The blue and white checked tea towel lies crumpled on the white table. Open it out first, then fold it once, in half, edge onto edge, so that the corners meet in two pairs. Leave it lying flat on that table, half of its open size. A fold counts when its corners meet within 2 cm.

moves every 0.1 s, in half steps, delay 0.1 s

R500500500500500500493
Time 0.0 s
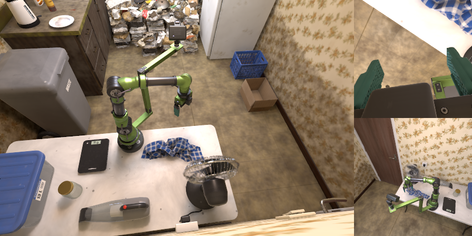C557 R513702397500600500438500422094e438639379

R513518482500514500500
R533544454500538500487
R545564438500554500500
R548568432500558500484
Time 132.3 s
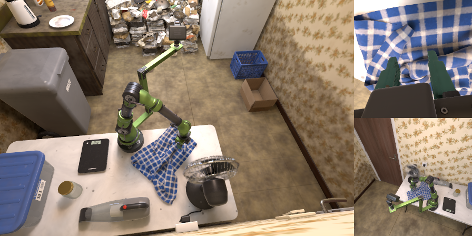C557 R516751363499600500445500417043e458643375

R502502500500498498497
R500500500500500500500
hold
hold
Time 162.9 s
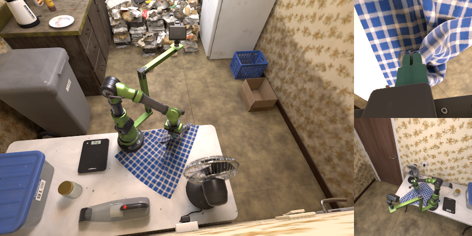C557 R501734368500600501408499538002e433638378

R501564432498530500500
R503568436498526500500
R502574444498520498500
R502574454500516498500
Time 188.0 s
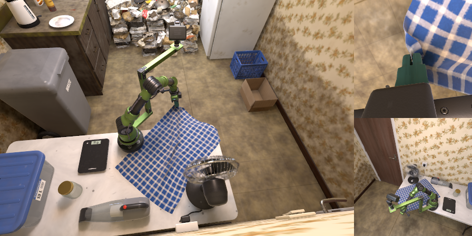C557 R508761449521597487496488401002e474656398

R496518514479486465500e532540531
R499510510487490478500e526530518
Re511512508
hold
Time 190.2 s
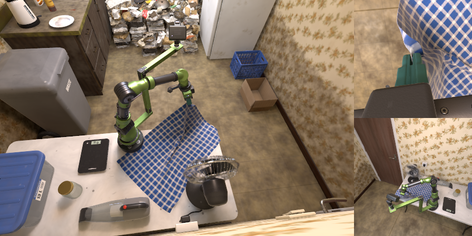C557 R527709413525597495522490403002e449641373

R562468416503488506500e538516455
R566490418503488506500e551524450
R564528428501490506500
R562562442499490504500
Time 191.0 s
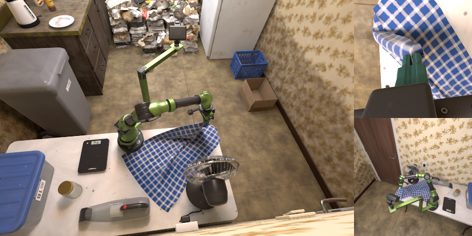C557 R553725385517599499537493407002e473655355

R549596466500494502500
R549596468500494502500e558562476
R547596466498492502500
R547594468498492502500
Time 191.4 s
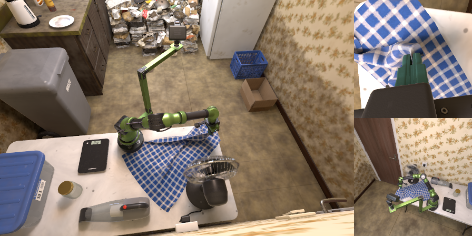C557 R562743379515599499541493409002e482664352

R543586469500494502500
R538574475
R534562476
R529552482
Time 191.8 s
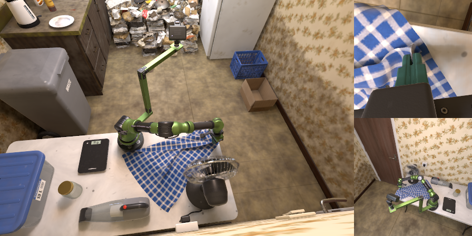C557 R572762372514599500544493411002e494680350

R518532488
hold
hold
hold
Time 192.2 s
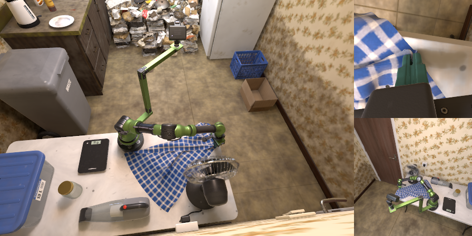C557 R574766371514599499544493411002e496683350

hold
hold
hold
R500500500500500500533
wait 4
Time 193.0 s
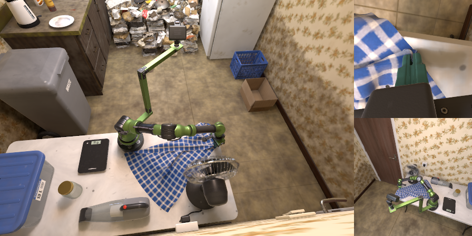C557 R574766370514599499544493411010e495683350

hold
hold
hold
R490476497
R477432493
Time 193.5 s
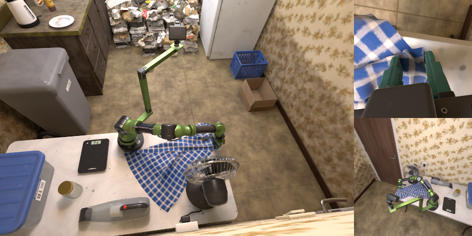C557 R574766370514599499544493411035e495683350

R452410483504500501503e445436472
R421420473508498503500
R398442462510498503505
R389458459510500503500
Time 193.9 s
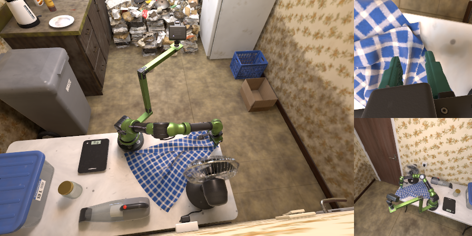C557 R561749366514599503545496411036e479667342

R385472456511500506500
R383482456513498508500e400460462
R383490454515498508500e400470464
R383492452515500508500e401474474
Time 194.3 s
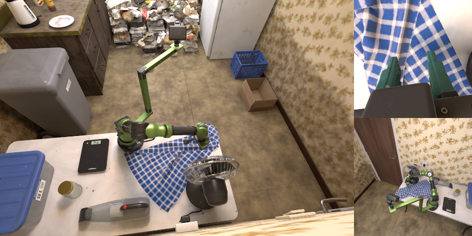C557 R537744357511599511546505411040e458657335

R381492452513500510500e401476484
R381494453513498510500
R381494453513498508500
R383492452513498508500e412478522
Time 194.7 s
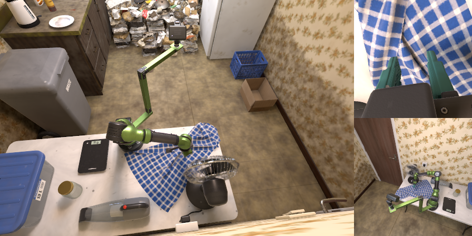C557 R515742348506598519545515412040e442653333

R387494454513498508500e448458568
R397496458513498508500e490446602
R402494460511500508500e513456599
R396494462511500506500e512472574
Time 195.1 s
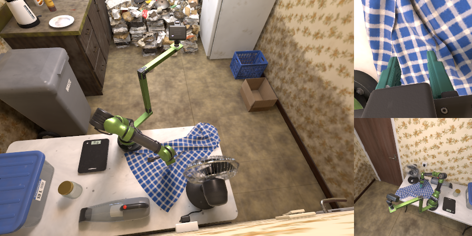C557 R489741337500596529545526415040e431643350

R384498464513498506500e505484549
R377506473517498506500e502492527
R375514483517498506500e501498508
R376522495520500505500e499502496
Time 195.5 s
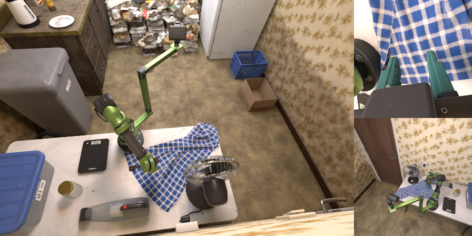C557 R468741331497593538544535418040e431641357

R376526505520500505500e498504484
R378530510520498503500e498508473
R377532513520498503500e497512461
R377532513522498505500e493516451
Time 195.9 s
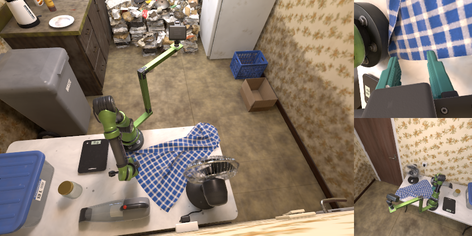C557 R442746331495586551544547424040e431641355

R385530513520498505500e491520446
R426520508512500504500
R469508502
hold
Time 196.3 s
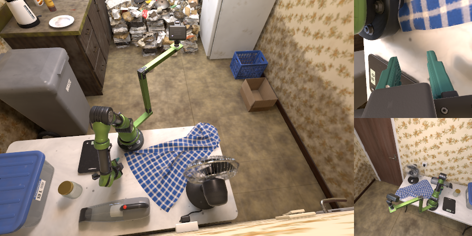C557 R420752334494579561543558430040e429645345

hold
hold
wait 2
R500502498
hold
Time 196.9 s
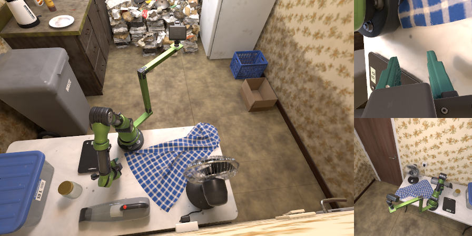C557 R420752333493579561543558430040e429645345

hold
hold
R521520521497516510480
R541542540495532520460
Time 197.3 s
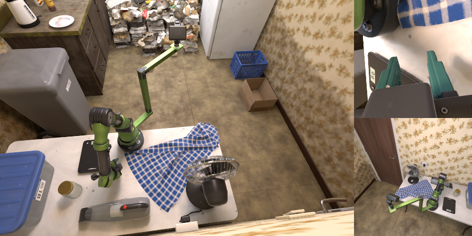C557 R422754335493579561538558428040e429645345

R550550547495538524500
R544548546493538523500
R529544542494526515500
R513538536
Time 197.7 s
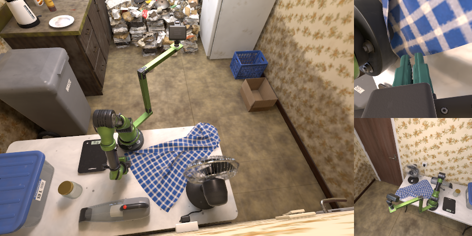C557 R430763344496581559511559420000e432646343

R505530523
R501520508500502500500
R501510480494502501500
R500506456486502500500
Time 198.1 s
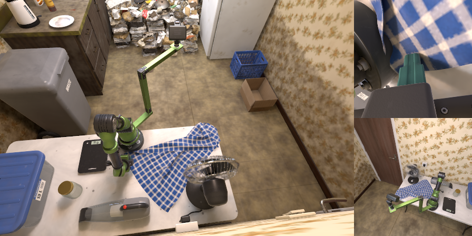C557 R431768347496581559508559420000e433648339

R502506442482502498500
R502508440482502498500
R502508440482500500500
R502508438480500499500
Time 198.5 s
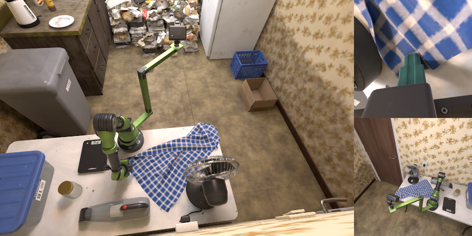C557 R431768336498587550507550414000e433648340

R502508438480502497500
R502502442482502498500
R499470464488506500500
R498440488493516505510
